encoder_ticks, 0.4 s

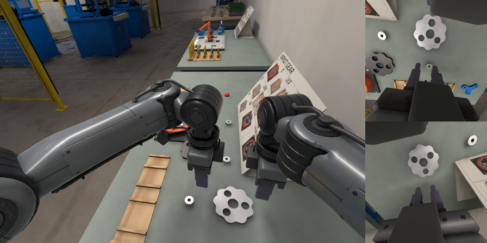R joints -16 9 -28 110 10 -91 -71, 293 -125 108, 0 0 -100, 100 0 0, 24. L joints -5 -3 -25 95 -67 -94 3, 293 15 109, 0 -1 -100, -100 -1 0, 30. Torso joints 680. Base. Camera 2 -49 506, 75 28 -59, 29 -95 -7
1862,2155,1730,3296,2165,1014,1240,24,1994,2018,1762,3128,1281,975,2078,30,680,0,0,2048

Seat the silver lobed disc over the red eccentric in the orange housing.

1862,2153,1729,3295,2165,1015,1240,24,1993,2018,1764,3129,1280,973,2077,30,680,-2,-34,2089
